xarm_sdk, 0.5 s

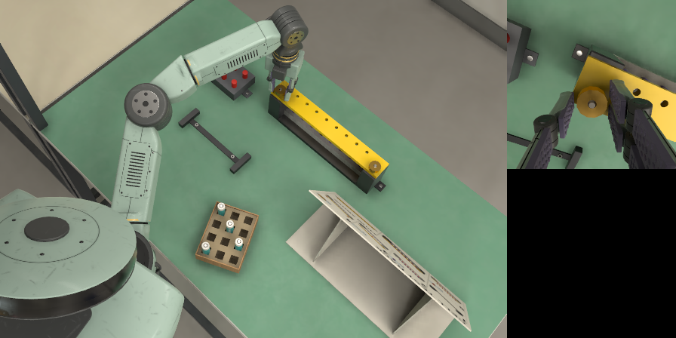R 845 -20 125, 0 0 -100, 19 -98 0, 35. Base. Camera 76 -358 1367, 38 20 -90, 52 -85 3
arm.set_servo_cartesian([844.5, -19.8, 124.6, 179.9, 0.1, 11.0])
arm.set_gripper_position(249)
base.move(0.0, 0.0, 0.0)

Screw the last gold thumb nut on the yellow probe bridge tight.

arm.set_servo_cartesian([844.8, -19.9, 124.2, 179.9, 0.1, 75.4])
base.move(0.0, 0.2, 0.0)
